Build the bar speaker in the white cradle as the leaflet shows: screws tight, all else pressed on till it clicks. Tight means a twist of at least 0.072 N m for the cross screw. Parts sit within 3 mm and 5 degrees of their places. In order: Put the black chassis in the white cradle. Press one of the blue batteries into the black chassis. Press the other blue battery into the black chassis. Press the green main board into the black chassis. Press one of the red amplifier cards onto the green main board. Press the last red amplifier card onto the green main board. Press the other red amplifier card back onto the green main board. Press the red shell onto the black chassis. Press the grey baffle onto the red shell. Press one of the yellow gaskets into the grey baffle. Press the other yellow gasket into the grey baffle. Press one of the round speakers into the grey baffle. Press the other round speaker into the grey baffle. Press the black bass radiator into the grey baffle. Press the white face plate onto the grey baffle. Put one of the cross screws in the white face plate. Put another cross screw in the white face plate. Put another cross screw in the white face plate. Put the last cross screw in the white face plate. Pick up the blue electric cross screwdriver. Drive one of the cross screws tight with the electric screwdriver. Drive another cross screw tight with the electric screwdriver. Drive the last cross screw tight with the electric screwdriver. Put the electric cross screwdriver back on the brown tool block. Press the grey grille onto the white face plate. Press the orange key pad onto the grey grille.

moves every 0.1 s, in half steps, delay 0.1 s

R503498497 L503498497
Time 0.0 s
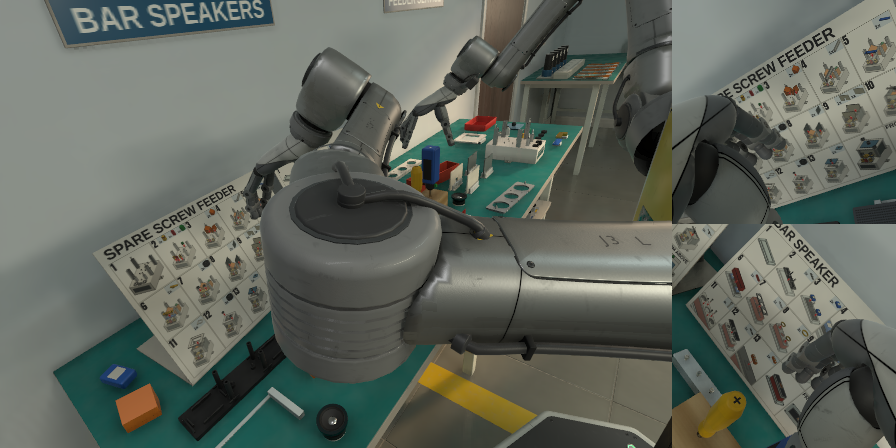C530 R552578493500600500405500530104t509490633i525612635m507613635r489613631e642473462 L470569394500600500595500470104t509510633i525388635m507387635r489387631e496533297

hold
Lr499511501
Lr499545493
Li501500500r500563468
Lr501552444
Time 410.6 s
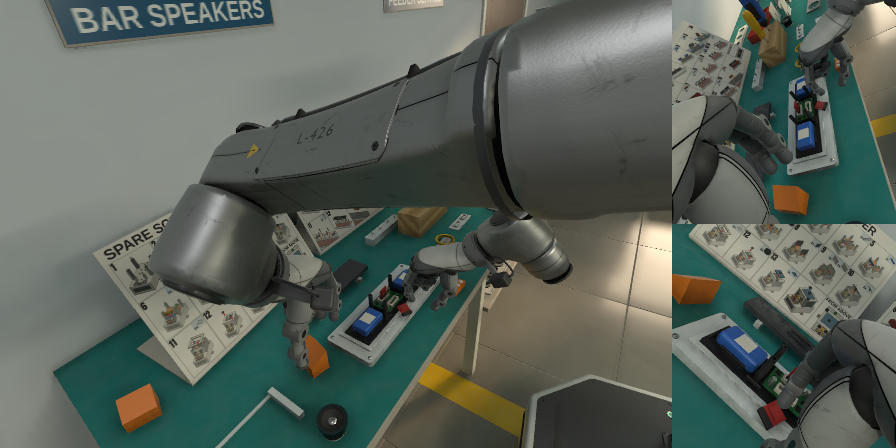C530 R528625388483598509414480547017t515527634i517574635m507547581r489543571e602589449 L481586336500600500470500405066t512490634i526408635m507408635r489456571e541504275

R509506492503524503500t499498500i499502500e478480470
R509506492502524501500e480482469
R511506494502524501500t500498500i500502500e481482470
R511506494503524503500e482482466
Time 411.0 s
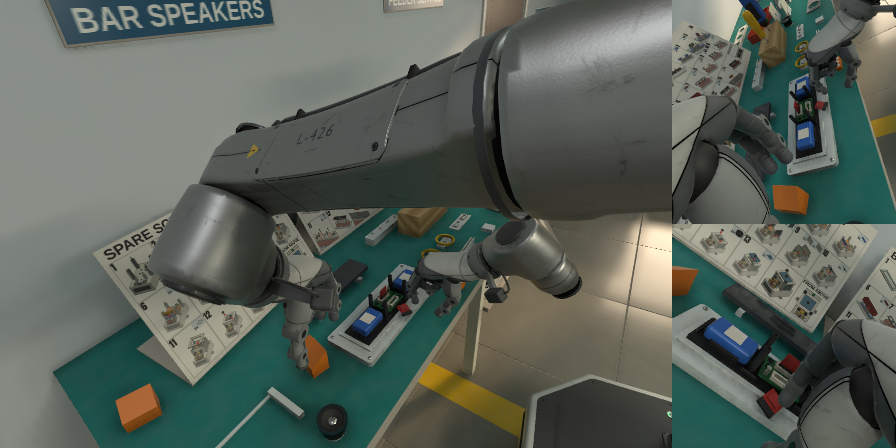C530 R530627386483598514425478562020t514526634i516576635m507547581r489543571e598586443 L481586335500600500470500405066t512490634i526408635m507408635r489456571e541504275

R511506494503526503500t500498500i500502500e483482464
R509504492502524501500e484482467
R508504494502522501500t500498500e485480471
R507502495502516501500e486478477
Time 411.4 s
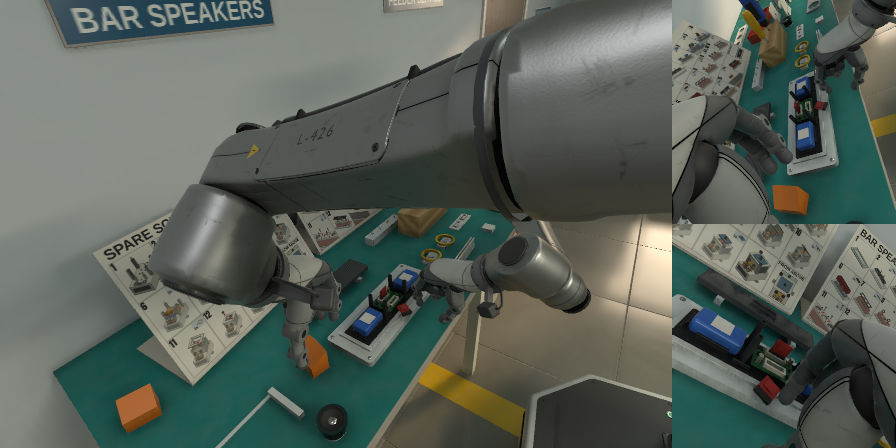C530 R531628385484597518437476574023t514524634i516578635m507547581r489543571e595582436 L481586335500600500470500405066t512490634i526408635m507408635r489456571e542504275

R507502498502512501500e488480484
Re491486489
R503498500500502500500
hold
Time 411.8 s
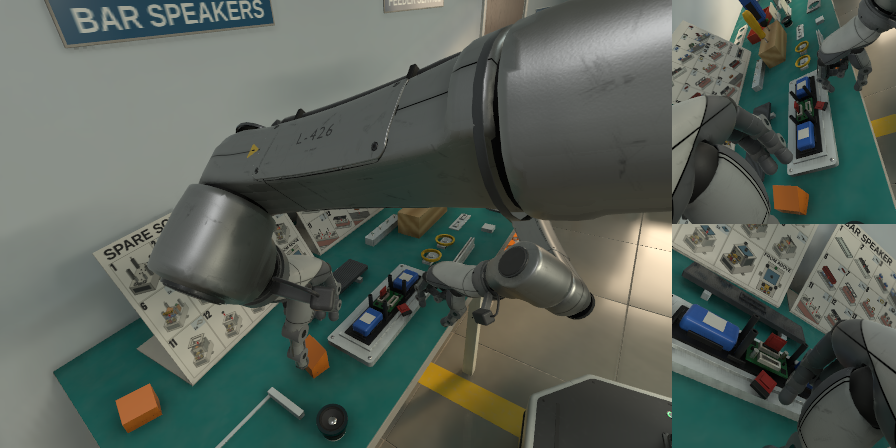C530 R532629385484597520442475577023t514523634i516578635m507547581r489543571e593579434 L481586336500600500470500405066t512490634i526408635m507408635r489456571e541504275

hold
Ri500501501
Rt501507501i500509501m500500503r500500501
Rt506536496i500537496m498513535r500499517
Rt512563482i508561481m497560555r497527551
Rt513565472i509560471m498607529r493583550
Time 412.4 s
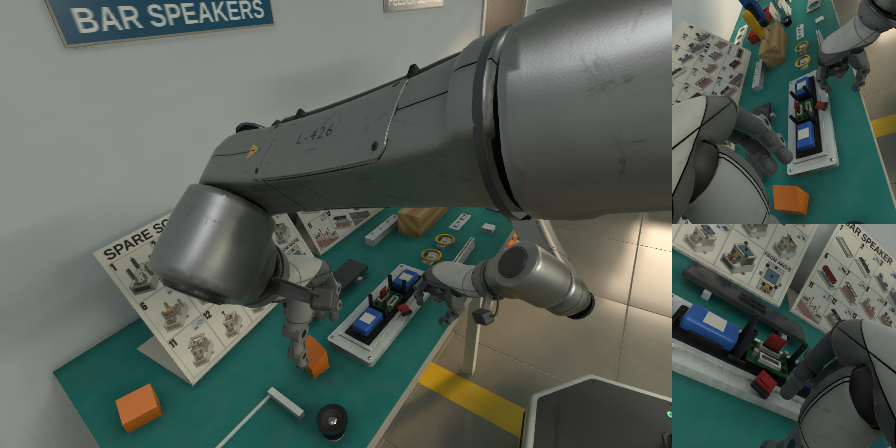C530 R532629385485597520442475577017t520557631i518617631m505563620r489544596e593579434 L481586336500600500470500405066t512490634i526408635m507408635r489456571e541504275

Rt511548469i509533479m500602491r493605516
Rt505522483i506513489m501557474r496577485
Rt501506495i504506494m501512491r499531482
Rt500501499i503499501m500491507r499509493
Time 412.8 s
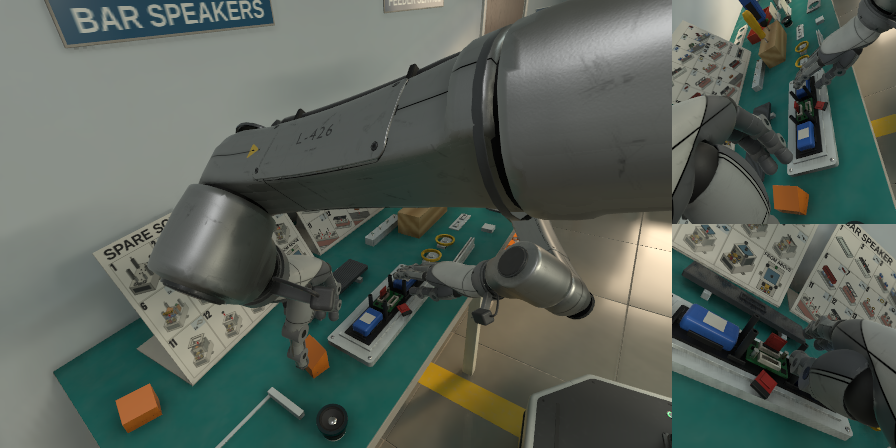C530 R532629385485597520442475577039t530602604i528651609m504663613r482647614e593579434 L481586336500600500470500405066t512490634i526408635m507408635r489456571e541504275

Rt500497500i503491509m500440524r501476515
Rt499492499i502476519m501394495r505417513
Rt498486499i501473519m501400450r508393470
Rt498486499i501480512m500448435r506426439
